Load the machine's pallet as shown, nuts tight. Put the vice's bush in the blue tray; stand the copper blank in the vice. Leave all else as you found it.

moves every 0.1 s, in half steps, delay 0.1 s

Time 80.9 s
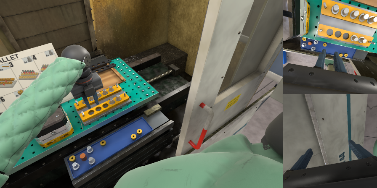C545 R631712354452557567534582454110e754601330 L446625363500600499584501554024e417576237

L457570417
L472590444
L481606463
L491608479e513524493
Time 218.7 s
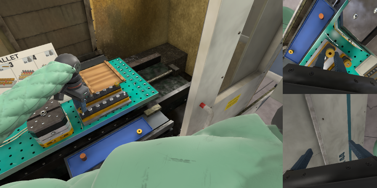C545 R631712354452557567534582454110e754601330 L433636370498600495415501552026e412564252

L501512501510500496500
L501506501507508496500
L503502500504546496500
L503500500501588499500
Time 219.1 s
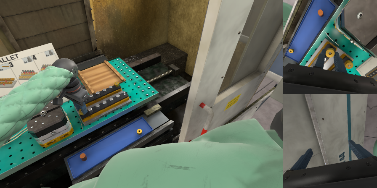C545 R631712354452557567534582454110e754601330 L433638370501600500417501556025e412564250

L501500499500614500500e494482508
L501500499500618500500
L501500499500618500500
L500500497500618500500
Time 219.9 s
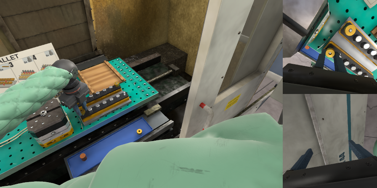C545 R631712354452557567534582454110e754601330 L432639371500600498561501579025e410558250

L500498500500616500500e496486507
L500498500500616500500
L500498500500618500500
L500498500503618500500e497488506
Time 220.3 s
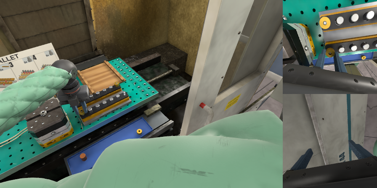C545 R631712354452557567534582454110e754601330 L433639372499600499600501499025e409555250

L500498500501620499500
L500498500500618500500
L501500501500618500500
L501500501500616500500e497488511
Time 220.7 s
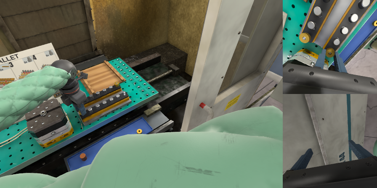C545 R631712354452557567534582454110e754601329 L433639372499600500573501431025e409553251

L501500501501616501500
L501500501500618500500
L501500501500618500500
L504498502501614501500e497488511
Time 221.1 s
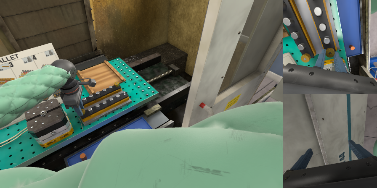C545 R631712354452557567534582454110e754601329 L434639371500600501487501401025e408550252

L504498502501616501500
L504498502500618500500
L504498502500616500500
L504498502500616500500
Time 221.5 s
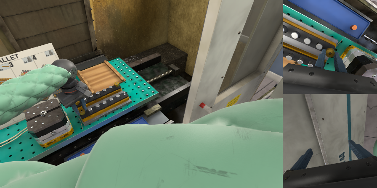C545 R631712354452557567534582454110e754601329 L434639371500600501425501434025e408548253

L506498500500616500500e498492513
L506498500500606500514
L503498500500572500506
L503498500
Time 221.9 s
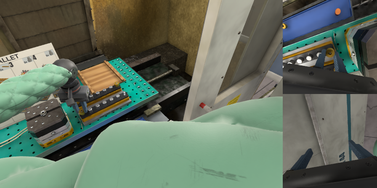C545 R631712354452557567534582454110e754601330 L433639371501600500400501510025e407547254

hold
L501498499500492500500
L503496497500454500500
L503496497500410500500e501506504
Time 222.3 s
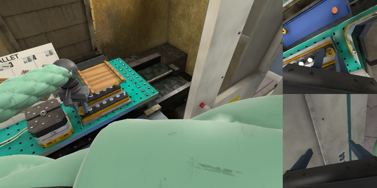C545 R631712354452557567534582454110e754601330 L434639371501600500400501499031e407547254

L503496497500388500500
L501496499500384500500
L501498499500386500500
L503498497500382500500e503512503
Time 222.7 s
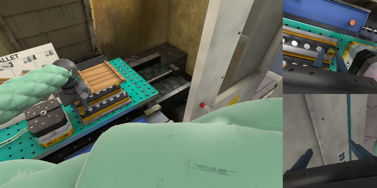C545 R631712354452557567534582454110e754601329 L434639371500600501432501427031e408549253

L503496497500382500500
L503496497500382500500
L503498497500384500500e503510503
L503498500499386501500
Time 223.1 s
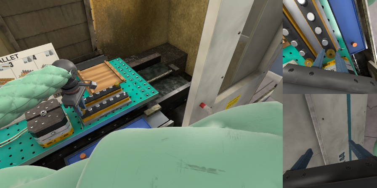C545 R631712354452557567534582454110e754601329 L434639372500600501508501400031e408551252

L503498500499382501500
L501498499500382500500
L500496497500384500500e501508501
L502496496500382500500
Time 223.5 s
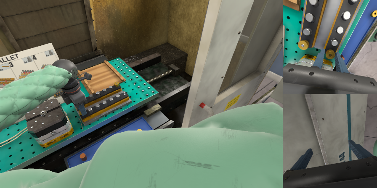C545 R631712354452557567534582454110e754601329 L434639373499600500580501439031e409553252

L501496499500384500500
L503498497500386500500
L503498500500384500500
L503498497499386501500e503512506
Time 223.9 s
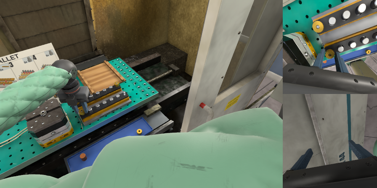C545 R631712354452557567534582454110e754601330 L433639373500600499598500518031e409556251

L501496499499382501500
L501496499500384500500
L501498499500382500500
L501498499501384501500e504512502
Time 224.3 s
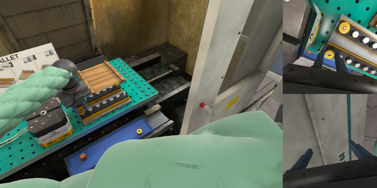C545 R631712354452557567534582454110e754601330 L432639372500600498552501585031e410559250

L503498497501384501500
L502496496500382500500
L503498497500386500500
L501496499500384500500e504514504
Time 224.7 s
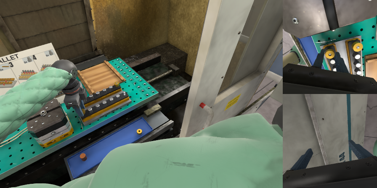C545 R631712354452557567534582454110e754601329 L432639370501600499471501596031e411562249

L503496500500384500500
L501496501500392500469
L503498500500432500500
L503498497
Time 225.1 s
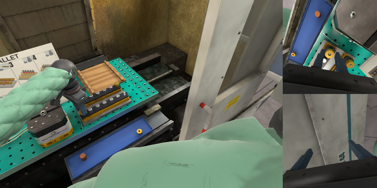C545 R631712354452557567534582454110e754601329 L433639370502600500416501554025e412564249

L501498499501496501500
hold
hold
L501498499500548500500
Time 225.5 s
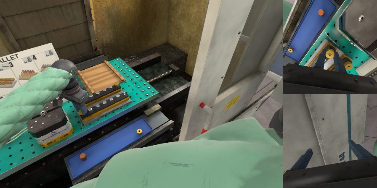C545 R631712354452557567534582454110e754601329 L433639370501600500415501552024e412564249

L501498499500594500500e494484511
L501498499500614500500
L500498497500614500500
L500498497500616500500
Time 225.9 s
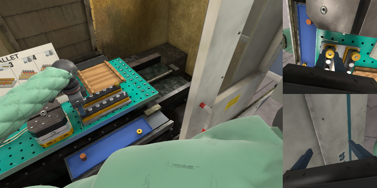C545 R631712354452557567534582454110e754601330 L432639370501600499472501596024e411561249

L501498499500614500500e496486510
L501498499500618500500
L501496499500618500500
L501496499500618500500
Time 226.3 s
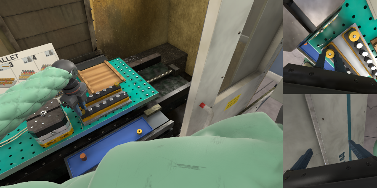C545 R631712354452557567534582454110e754601330 L432639371500600499552501585024e410558250

L501496499500616500500e496486510
L503496500500614500500
L503496500500618500500
L503498500500618500500
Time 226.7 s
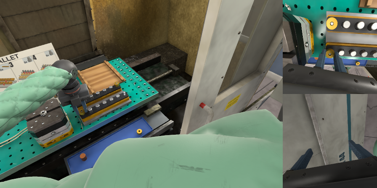C545 R631712354452557567534582454110e754601330 L433639372499600499598501519024e409556251

L503498500500618500500e497488508
L503496500500616500500
L503496500500614500500
L503496500500616500500
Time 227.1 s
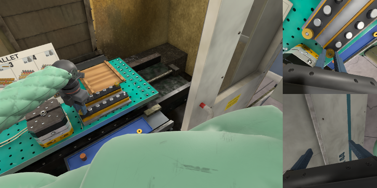C545 R631712354452557567534582454110e754601329 L433639372499600500585501448024e409554251

L503496500500616500500e497490508
L503496500500616500500
L503496500500614500500
L503496500500618500500e497488511
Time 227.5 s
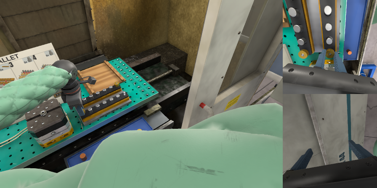C545 R631712354452557567534582454110e754601329 L434639372499600501519501402024e408552252

L503496500500618500500
L503496500500618500500
L503496500500616500500
L503496497500616500500e498490513
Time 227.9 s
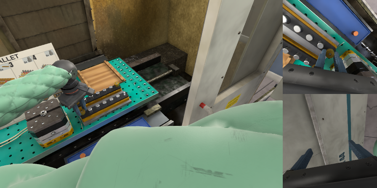C545 R631712354452557567534582454110e754601330 L434639371500600501432501426024e408549253

L503496497500618500500
L503496497500618500500
L503496497500608500515
L501496499500568500507e498490513
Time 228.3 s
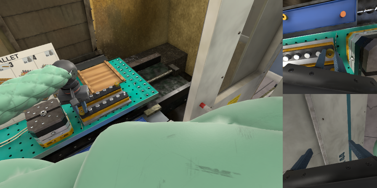C545 R631712354452557567534582454110e754601329 L434639370501600501400501500030e407547253

L501496499500528500500
hold
hold
hold
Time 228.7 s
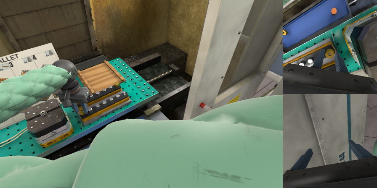C545 R631712354452557567534582454110e754601329 L433639370501600501401501512031e407546254

L501496499500492500500
L503496497500454500500
L504496499500412500500
L504498499500388500500
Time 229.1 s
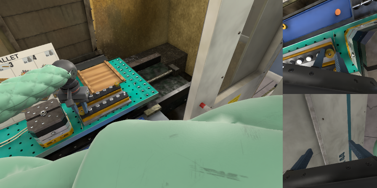C545 R631712354452557567534582454110e754601329 L434639370501600501402501480031e407547253

L503496500500384500500
L501496499500382500500e503512503
L501498499500382500500
L501498499500384500500
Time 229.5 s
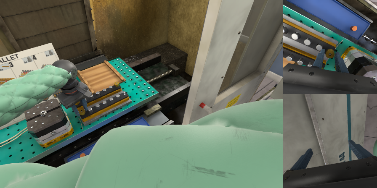C545 R631712354452557567534582454110e754601329 L434639371500600502449501414031e408549252

L503498497499386501500e501508504
L503496500499384501500
L503496500500382500500
L501498499500382500500
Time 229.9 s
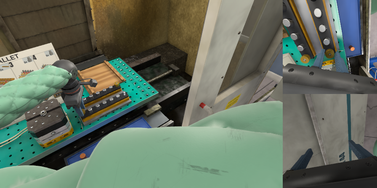C545 R631712354452557567534582454110e754601329 L434639372499600501529501404031e408551252

L502498496500382500500e503512503
L501496499500386500500
L503496500500386500500
L503496500500384500500
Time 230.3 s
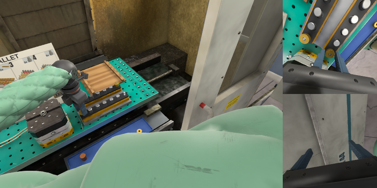C545 R631712354452557567534582454110e754601330 L433639372499600500591501458031e409554251

L501496499500384500500e504514504
L501498499500384500500
L501498499500384500500
L501498499500384500500e503512503
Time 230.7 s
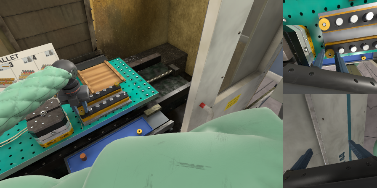C545 R631712354452557567534582454110e754601329 L432639372500600499592501539031e410557250

L501496499500384500500
L503494500500382500500
L504496499500386500500
L503498497500386500500e504514504
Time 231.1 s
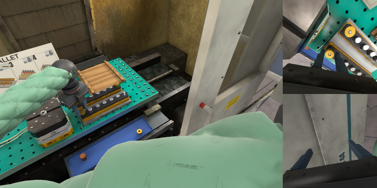C545 R631712354452557567534582454110e754601330 L432639371501600499533501594031e410559250

L503498497500384500500
L501498499500384500500
L501498499500382500500
L501496499499382501500e504514504
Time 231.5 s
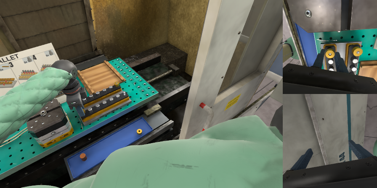C545 R631712354452557567534582454110e754601330 L432639370502600500452501588031e411562249

L503496497499392501500
L503496500501432501500
L503498500501472501500
hold
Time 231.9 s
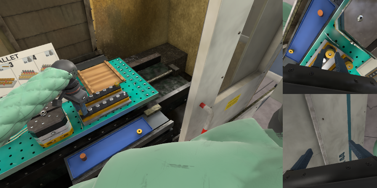C545 R631712354452557567534582454110e754601330 L433639370501600500415501552031e412564248

L501496499500500500469
hold
hold
hold
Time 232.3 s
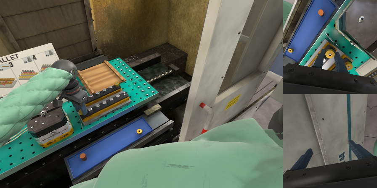C545 R631712354452557567534582454110e754601330 L433639370501600500415501552026e412564248

hold
hold
L503496500500548500500
L503496500500594500500
L503496500500616500500e494482511
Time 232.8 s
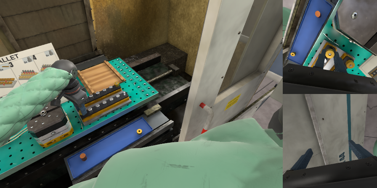C545 R631712354452557567534582454110e754601330 L432639370501600500435501576025e412563249

L503496500500616500500
L503496500500614500500
L503496500500616500500
L503496500500618500500e496488510
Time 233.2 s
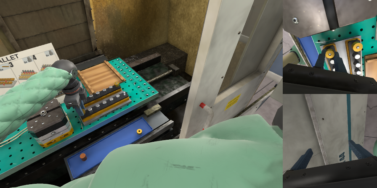C545 R631712354452557567534582454110e754601330 L432639371501600499502501600025e411560249

L503496500500618500500
L503496500500614500500
L501496499500616500500e497488508
L501496499500618500500
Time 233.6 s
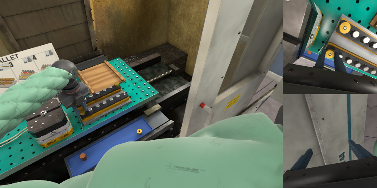C545 R631712354452557567534582454110e754601330 L432639372500600499582501557025e410557250

L501496499500616500500
L503496500500616500500e496486510
L503496500500616500500
L503496500500614500500
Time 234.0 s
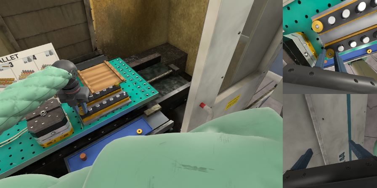C545 R631712354452557567534582454110e754601330 L433639372499600499597501476025e409554251

L503494500500614500500
L501494499500618500500
L501494499500618500500e497486508
L501494499500614500500
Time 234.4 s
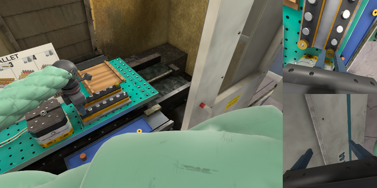C545 R631712354452557567534582454110e754601330 L434639372499600500557501418025e409553251

L501496499500616500500
L501494499500616500500
L501494499500616500500e497488511
L501494499500614500500
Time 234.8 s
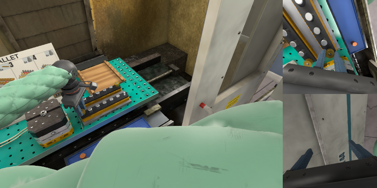C545 R631712354452557567534582454110e754601329 L434639371499600501478501403025e408551252

L501494499500618500500
L501494499500616500500
L501494499500616500500e497486511
L501494499500618500500
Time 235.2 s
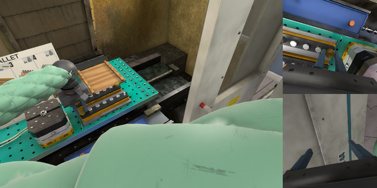C545 R631712354452557567534582454110e754601329 L434639370501600501408501460025e407547253

L501494499500610500515
L501494499500570500506
L501494499500528500500
hold
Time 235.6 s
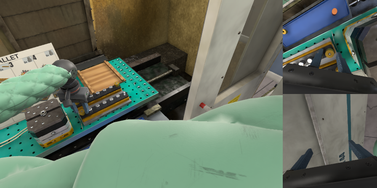C545 R631712354452557567534582454110e754601330 L433639370501600500401501512031e407546254

L503498500500492500500
L503498500500454500500
L503498500500412500500e501508504
L501498499500388500500
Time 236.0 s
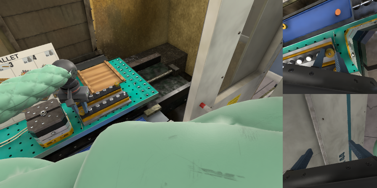C545 R631712354452557567534582454110e754601330 L434639370501600501401501490031e407547254

L501498499500386500500
L503498497500384500500
L504498499500384500500e503512503
L503496500499382501500
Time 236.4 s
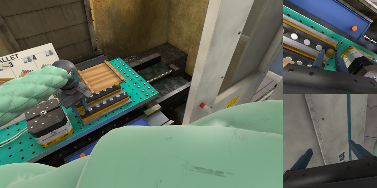C545 R631712354452557567534582454110e754601330 L434639371501600501441501420031e408549253

L501498499499386501500
L501498499500384500500e503512503
L501496499501386501500
L503496497500384500500
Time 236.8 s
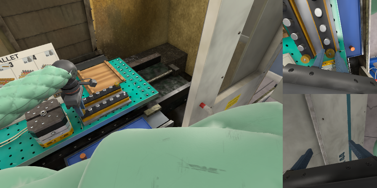C545 R631712354452557567534582454110e754601329 L434639372499600501529501404031e408551252

L503496497500382500500e503512503
L501496499500384500500
L503496500500382500500
L503498500500386500500
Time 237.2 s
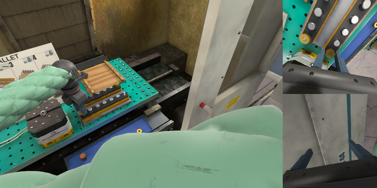C545 R631712354452557567534582454110e754601330 L433639373499600500591501458031e409554251

L501496499500386500500e503510506
L501498499500384500500
L501496499500386500500
L501498499500386500500
